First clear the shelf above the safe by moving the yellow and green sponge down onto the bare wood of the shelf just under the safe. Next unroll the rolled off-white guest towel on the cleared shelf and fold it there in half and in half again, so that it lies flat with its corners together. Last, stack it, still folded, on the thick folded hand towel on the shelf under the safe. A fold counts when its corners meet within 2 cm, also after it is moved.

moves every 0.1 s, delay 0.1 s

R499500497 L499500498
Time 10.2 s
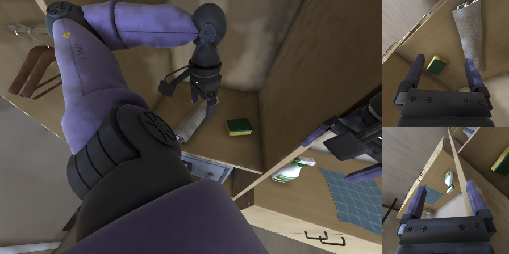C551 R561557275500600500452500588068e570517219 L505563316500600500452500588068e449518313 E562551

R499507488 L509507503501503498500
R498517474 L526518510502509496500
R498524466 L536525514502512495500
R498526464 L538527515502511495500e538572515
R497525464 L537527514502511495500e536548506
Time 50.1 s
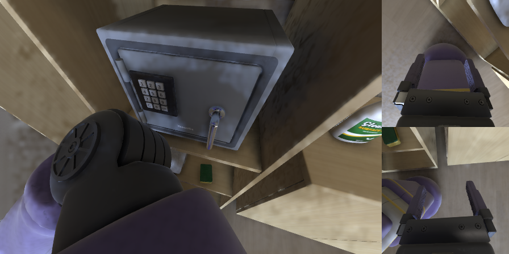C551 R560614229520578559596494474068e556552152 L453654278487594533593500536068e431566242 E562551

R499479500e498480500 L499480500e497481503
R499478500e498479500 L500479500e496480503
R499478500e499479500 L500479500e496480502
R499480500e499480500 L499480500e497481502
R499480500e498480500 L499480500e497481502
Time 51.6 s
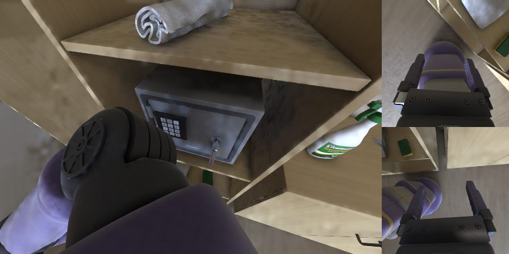C551 R566614232521578559596494474068e560552155 L459654281487594533593500536068e432568249 E562551

R499479500e499479500 L500480501e498481503
R499479500e499479500 L500480500e498481502
R499480500e499480500 L499480500e498481502
R499479500e499480499 L499479500e497480503
R499480500e499481499 L499481500e498481503
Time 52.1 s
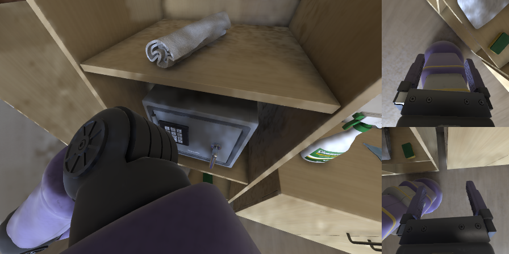C551 R567615233521578559596494474068e560551155 L460655282487594533593500536068e432567251 E562551

R499481500e499481500 L499481500e499481503
R499479500e499479500 L499479500e498480503
R499478500e499479499 L499479500e498480504
R498480500e499480500 L499480500e498481504
R498483500e499482500 L499483500e499482504
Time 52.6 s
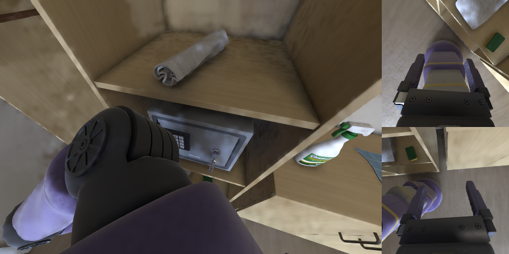C551 R568615234521578559596494474068e561553156 L461655283487594533593500536068e432569253 E562551

R499486500e499483501 L499486500e501484504
R500489500e499487501 L499490500e501488504
R499493500500500501500 L499494500e499493505
L499497500e498498504
Le499500502
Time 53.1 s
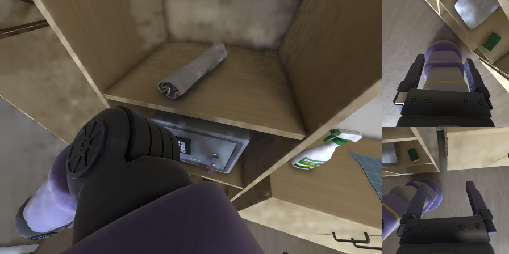C551 R569617234520578559596494474068e561554157 L462657283487594533593500536068e433570256 E562551

hold
hold
hold
R499498500 L499498500
R499495500e499496500 L499495500e499496502
R499491500e499492500 L499492500e499492504
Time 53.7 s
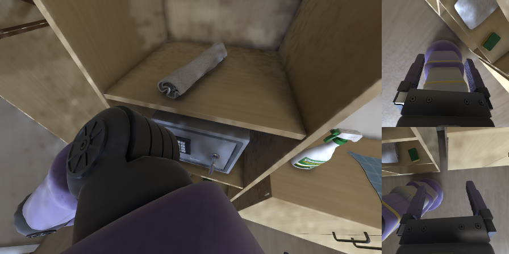C551 R569616234520578559597495474068e561554157 L462656283487594533593500536068e432570257 E562551

R499488500e499488500 L499488500e500488504
R499484500e499484500 L500484500e499485504
R499480500e500481500 L500481500e499482504
R499477500e500479499 L499478500e498479504
R500474500e499477499 L499475500e497477504
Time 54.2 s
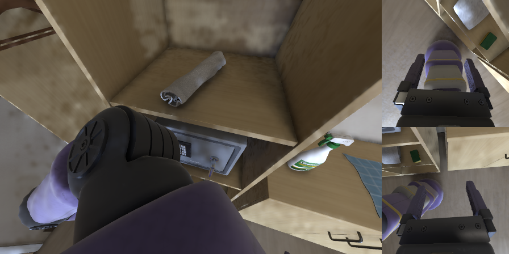C551 R569616234520578559597495474068e561555157 L462656283487594533593500536068e432571259 E562551

R499474500e499477499 L499475500e497477503
R499478500e500479500 L499478500e499479502
R499479500e500480500 L499479500e499480502
R499480500e500481500 L500480500e500481502
R499480500e499481500 L500481500e500481502
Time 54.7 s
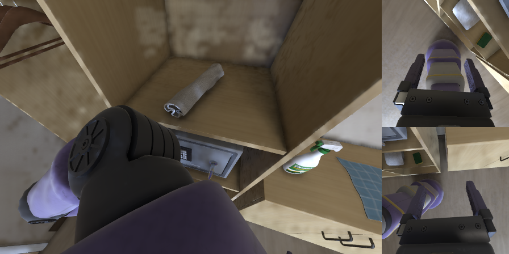C551 R570614234520578559596495474068e562554157 L463654284487594533593500536068e431570261 E562551

R499479500e500480500 L499480500e500480503
R499480500e500480500 L499480500e500480502
R499480500e500480500 L499480500e500480502
R499480500e500480500 L499480500e500480502
R499479500e500479500 L499479500e499480502
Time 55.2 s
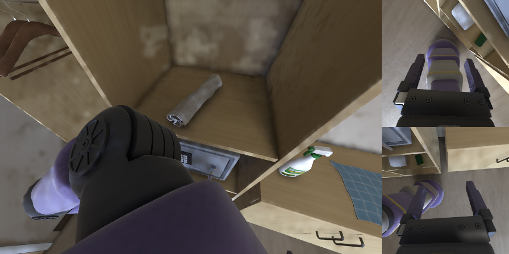C551 R570615235520578559597495474068e562553157 L463655284487594533593500536068e432569262 E562551

R499479499e500480500 L499480500e499481502
R499480499e499481499 L499481500e500481502
R499481500e499481500 L499481500e501481501
R499480500e500480501 L499479500e500480501
R499479500e500480500 L499480500e500480502
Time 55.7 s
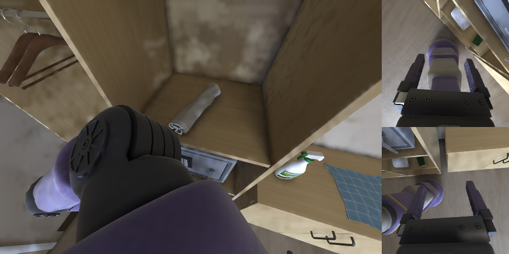C551 R570615235520578559597495474068e562554157 L463655284487594533593500536068e432571263 E562551

R499479500e500480500 L499480500e500480502
R499480500e500480500 L500480500e500481502
R499480500e500481500 L499480499e500481502
R499481500e500481500 L499481500e500481502
R499481500e500481500 L499481500e501481502
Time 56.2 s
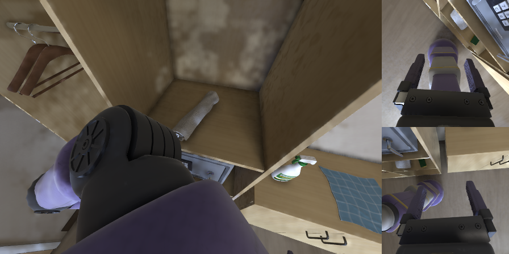C551 R570615235520578559596495474068e562554157 L463654284487594533593500536068e431570264 E562551

R499479500e500479500 L499479500e500480502
R499479500e500480500 L499480500e500480501
R499480500e500480500 L499481500e500481502
R499481500e500481500 L499481500e500481502
R499480500e500481500 L499480500e500481502
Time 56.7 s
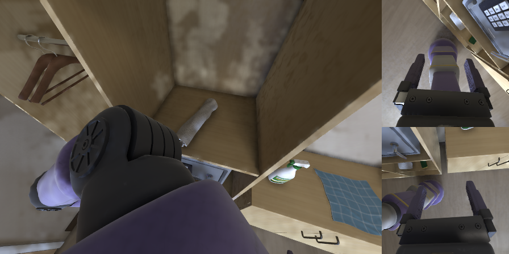C551 R570615235520578559597495474068e562554157 L463655284487594533593500536068e432570266 E562551

R499480500e500481500 L499480500e500481503
R499480499e500481500 L499481500e500481503
R499482499e500482500 L499483500e501483503
R499486500e500485501 L499486499e502485502
R499490500e500488502 L499490500e503488502
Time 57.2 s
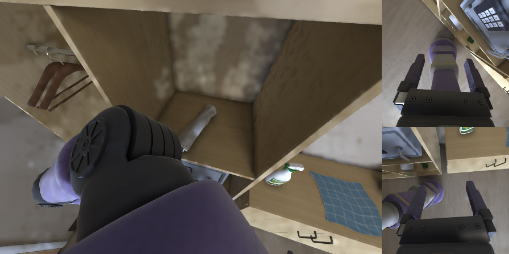C551 R571615235520578559597495474068e562554157 L463655284487594533593500536068e432570267 E562551

R499494500 L499494500e502493503
Le501498502
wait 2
E496501
E476504
E447509
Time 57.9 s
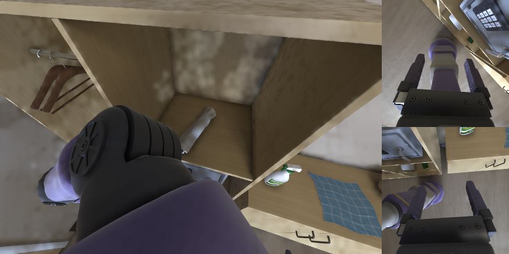C551 R570617235520578559597495475068e562554158 L463656284487594533593500537068e432570268 E561551

E420513
E410515
E422513
E450508
hold
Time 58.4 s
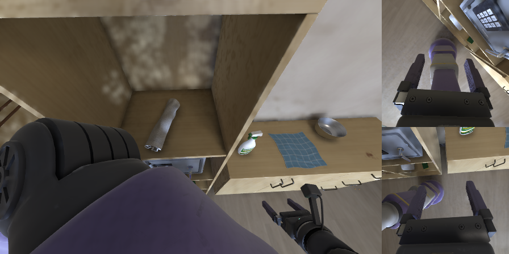C554 R564616260499578562600495508068e582553184 L447655270477594527576500565068e423569245 E542554

hold
hold
hold
hold
hold
L510483507494502502494
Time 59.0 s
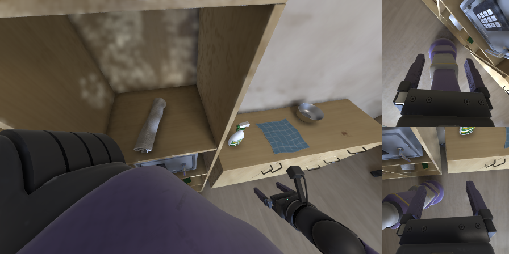C555 R560615268491578562598495520068e587552195 L442655264474594524567500574068e422569235 E535555

L520465515487505504488
L521461518484506504500
L517461520484508503492
L509462524486510500500
L500465527489511497492
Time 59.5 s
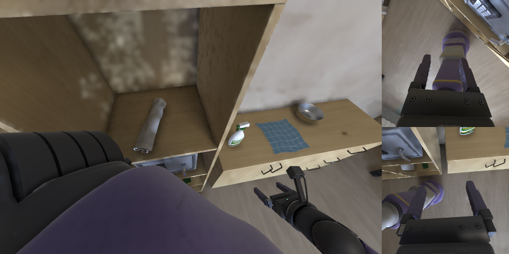C555 R560615268491578562598495520068e587552195 L451636273470595504574521564048e419570247 E535555

L491467530491512494500
L486469532492513493496e484472525
L486475531496513493500e488475515
L487482528502513494500e492483503
L488489524508513496500e497494490
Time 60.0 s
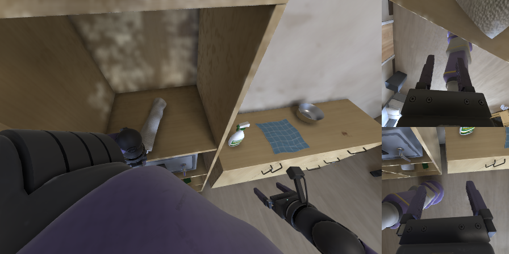C555 R560615268491578562598495520068e588552194 L446621290481598498589518542036e412558260 E535555

L489496520512512498500e499501481
L490498518513512499500e501503479
L490498519514512498500e502503478
L490498519514511498500e503504478
L490498519514511498500e505505479
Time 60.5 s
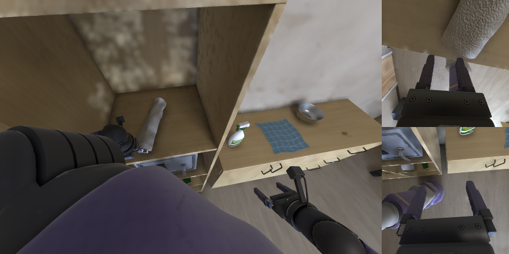C555 R560615268491578562598495520068e587552195 L440618302488597523597507522036e411557251 E535555

L491498519515512498500e505503481
L490498519515512499500e506504483
L490498518514512498500e506505486
L491498517513511498500
L495498509508506499500
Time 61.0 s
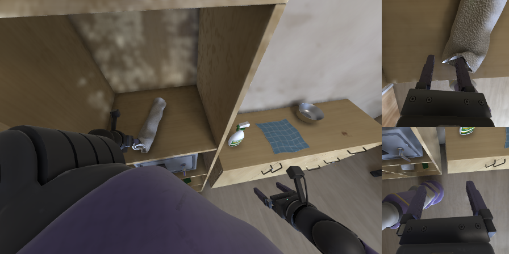C555 R560615268491578562598495520068e588552195 L436618312498588547600501503036e414559241 E535555

L498499502
L499500499501500500500
hold
hold
hold
L500499499
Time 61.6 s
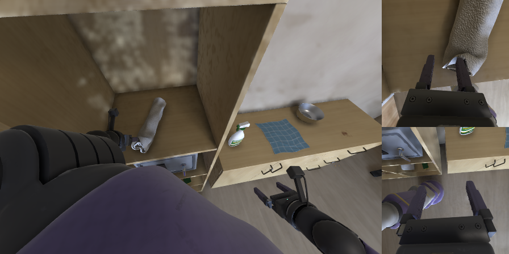C555 R560615268491578562598495520068e588552195 L434617315501585553600500497036e413559240 E535555

L498503499500500500491
L496510499
L495514500500500500484
L494515501
L496512501
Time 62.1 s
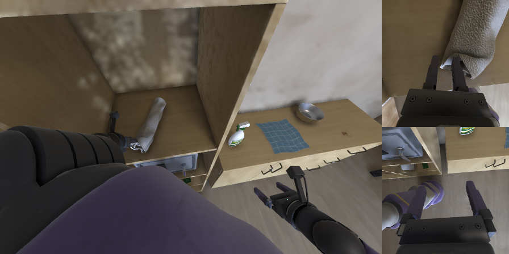C555 R560615268491578562598495520068e588552195 L433622315501585553600500498020e414560241 E535555

hold
L499500498
hold
hold
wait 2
L500500498
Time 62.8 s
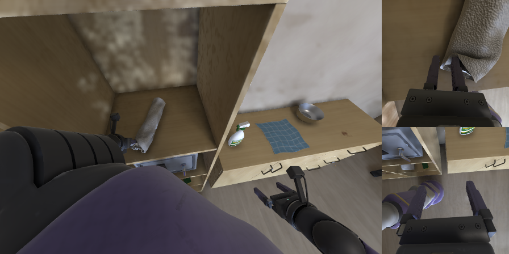C555 R560615268491578562598495520068e588552195 L432624316501585553600500498020e414561242 E535555

L500499497
hold
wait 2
L498500499500500500496
L496501498
L495501497
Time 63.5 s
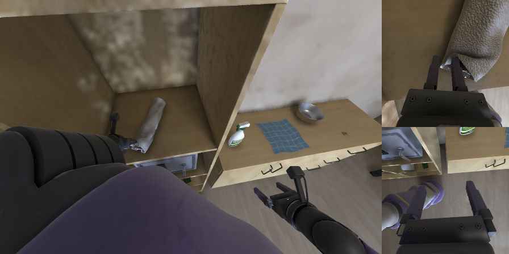C555 R560615268491578562598495520068e588552195 L432624315501585553600500498020e414561242 E535555

L494501497
L495502498
L497504498500501500500
L498505499
L499505499
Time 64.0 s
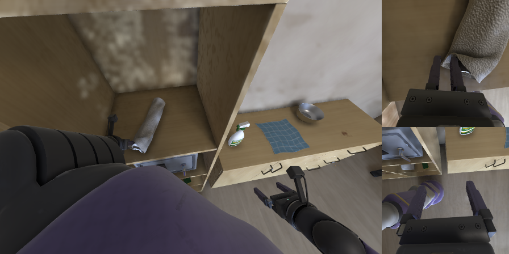C555 R560615268491578562598495520068e588552195 L429626315502585553600500497016e414560242 E535555

L500505499
L500505499
L500504499
hold
hold
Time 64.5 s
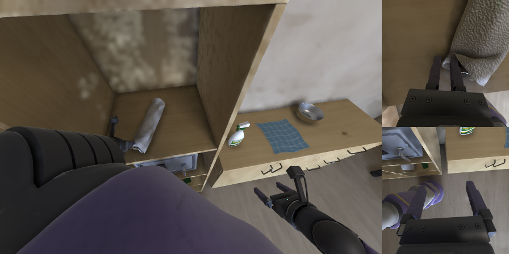C555 R560615268491578562598495520068e588552195 L429629315502585553600500497016e414561243 E535555

L500500499500500500495
hold
L500501499
Le502503498
hold
L499500499
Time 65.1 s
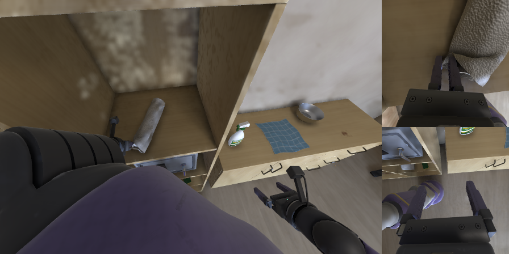C555 R560615268491578562598495520068e588552195 L429629315502585553600500497011e414561243 E535555

hold
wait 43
L500500499500500500495
L500501499500500500495
hold
L499500499500500500506
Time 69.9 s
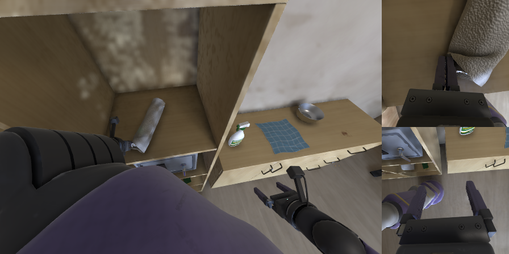C555 R560615268491578562598495520068e588552195 L429629315502585553600500497002e415562243 E535555

hold
L499500499500500500495
hold
hold
hold
